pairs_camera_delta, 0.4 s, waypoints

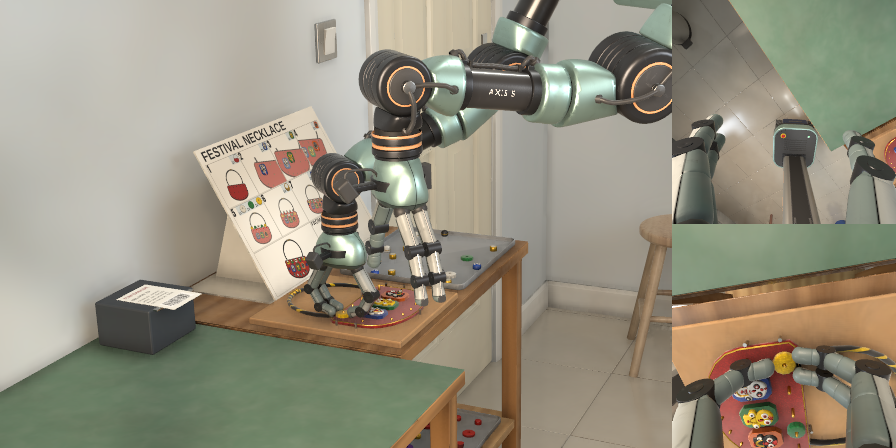R 12 151 1843, 4 96 29, -83 -13 54, 17, tips 0 -18 129, 12 16 130, -12 16 131. L 79 60 1362, 4 96 29, -41 -25 88, 126, tips 0 75 145, 12 -74 147, -12 -74 147. Base. Camera 699, -4 -96 -29

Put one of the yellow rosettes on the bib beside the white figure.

R: position x=+0 y=+0 z=+0 grip=+7 thumb thumb_x=+0 thumb_y=-3 thumb_z=+0 index index_x=+0 index_y=+3 index_z=+0 middle middle_x=+0 middle_y=+4 middle_z=+0 | L: position x=+0 y=+0 z=+0 | base forward=+0 left=+0 turn_left=+0.0
